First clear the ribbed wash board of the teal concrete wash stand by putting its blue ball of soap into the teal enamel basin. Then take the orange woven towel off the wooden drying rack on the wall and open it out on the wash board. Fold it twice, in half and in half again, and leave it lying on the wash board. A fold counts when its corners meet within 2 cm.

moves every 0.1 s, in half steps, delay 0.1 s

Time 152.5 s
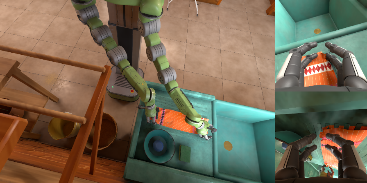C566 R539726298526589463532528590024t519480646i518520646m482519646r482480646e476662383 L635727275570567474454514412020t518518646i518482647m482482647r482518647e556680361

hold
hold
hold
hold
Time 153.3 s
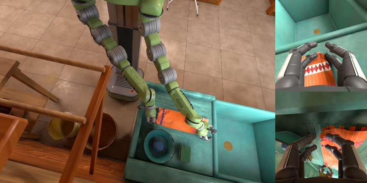C566 R539726297526589463532528590024t519480646i518520646m482519646r482480646e477661383 L634727274570566474454514412020t518518646i518482647m482482647r482518647e556678360

hold
hold
hold
R498498508 L498498500
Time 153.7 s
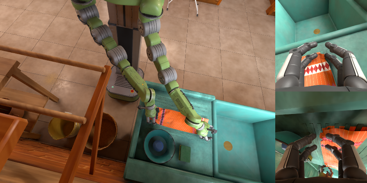C566 R539726297526589463532528590024t519480646i518520646m482519646r482480646e476661383 L634727273570566474454514412020t518518646i518482647m482482647r482518647e556678360

R500500508 L496500498
R500502508 L494502498
R498502508 L496504500
hold
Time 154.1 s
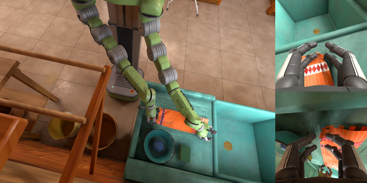C566 R540727298526589463532528590024t519480646i518520646m482519646r482480646e477660383 L634727272570566474454514412020t518518646i518482647m482482647r482518647e556676359

L496500506
hold
hold
hold
